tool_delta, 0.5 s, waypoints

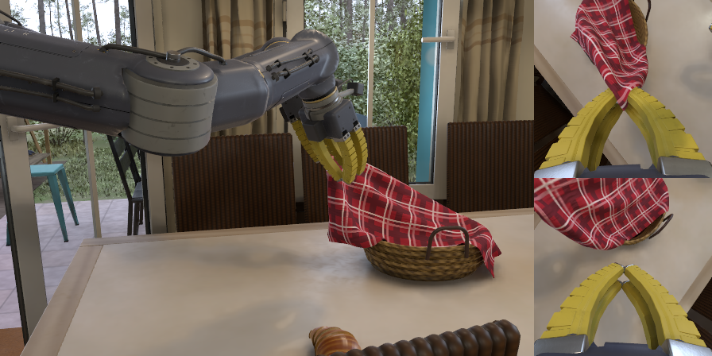R 151 221 967, 35 89 28, 62 0 -78, 0. L 128 221 1154, 41 89 -18, -41 0 -91, 0. Camera 1225, 0 22 97, 100 2 0

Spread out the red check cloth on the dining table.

R500500500500500500503 L500500500500500500499
